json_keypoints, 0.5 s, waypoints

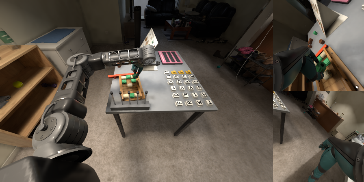R 433 -365 163, 0 0 -100, 100 0 0, 96, tips 15 -12 123, 21 106 124, 4 106 125, -13 107 122. L 431 551 124, -36 -1 -93, -23 -97 10, 18, tips 14 -23 124, 16 -68 125, 6 -45 63, -10 -43 56. Base. Head 63 49. Camera 195 70 557, 30 59 -75, 89 -45 0
{"right": {"points": [432.8, -365.2, 282.7, 374.8, -365.2, 162.7, 490.8, -365.1, 162.7], "thumb": [14.9, -12.0, 123.1], "index": [21.1, 105.6, 124.2], "middle": [3.9, 106.2, 125.3], "ring": [-12.5, 106.7, 121.6]}, "left": {"points": [474.2, 551.9, 235.8, 426.9, 533.0, 125.5, 435.7, 569.5, 121.9], "thumb": [14.0, -23.4, 123.8], "index": [16.0, -67.7, 125.2], "middle": [6.4, -44.6, 62.5], "ring": [-10.0, -43.4, 56.1]}, "base": [0.0, 0.0, 0.000], "head": [1.100, 0.851]}

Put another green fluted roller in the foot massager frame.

{"right": {"points": [432.8, -365.2, 282.4, 374.8, -365.2, 162.5, 490.8, -365.2, 162.4]}, "left": {"points": [469.4, 508.6, 202.1, 411.2, 498.1, 97.0, 417.5, 519.5, 93.9], "thumb": [15.0, -37.5, 120.2], "index": [17.6, -54.1, 121.3], "middle": [6.4, -44.6, 62.4], "ring": [-10.0, -43.5, 56.1]}, "head": [1.098, 0.851]}
